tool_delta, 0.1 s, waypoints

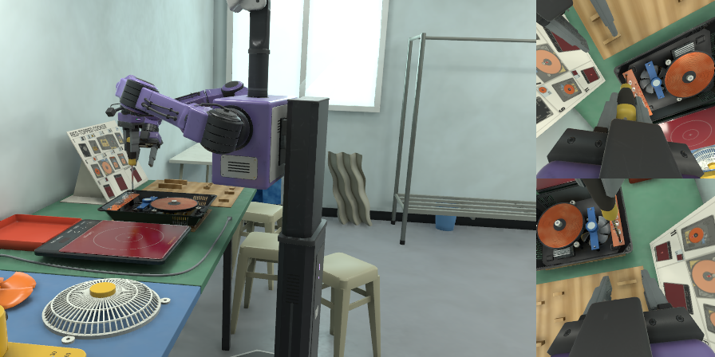R -467 369 1843, -7 82 -57, -99 0 11, 54. L -476 294 1723, 0 100 0, 73 0 -68, 29. Base. Camera 510, 1 22 98, 100 -4 0

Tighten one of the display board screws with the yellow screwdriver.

R500500500 L502498501500500595471 B500500500
